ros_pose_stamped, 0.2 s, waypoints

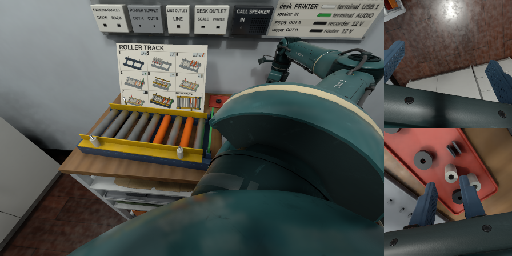R 115 -783 79, 1 -2 -100, -2 -100 2, 31. L 433 341 256, 0 0 -100, 0 100 0, 110. Base. Head -56 45. Camera 75 -67 455, 40 -58 -71, -83 -56 0
right_pose: {position: {x: 0.1149, y: -0.7831, z: 0.0794}, orientation: {x: 1.000, y: -0.009, z: 0.006, w: 0.009}}
right_gripper: {position: 0.0308}
left_pose: {position: {x: 0.4330, y: 0.3406, z: 0.2562}, orientation: {x: 0.001, y: 1.000, z: -0.001, w: 0.000}}
left_gripper: {position: 0.1100}
base: {forward: 0.0000, left: 0.0000, turn_left: 0.000}
head: {pan: -0.971, tilt: 0.786}

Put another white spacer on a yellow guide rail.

right_pose: {position: {x: 0.1130, y: -0.7885, z: 0.0781}, orientation: {x: 1.000, y: -0.004, z: 0.013, w: 0.017}}
left_pose: {position: {x: 0.4329, y: 0.3403, z: 0.2567}, orientation: {x: 0.001, y: 1.000, z: -0.001, w: 0.001}}
head: {pan: -0.968, tilt: 0.786}
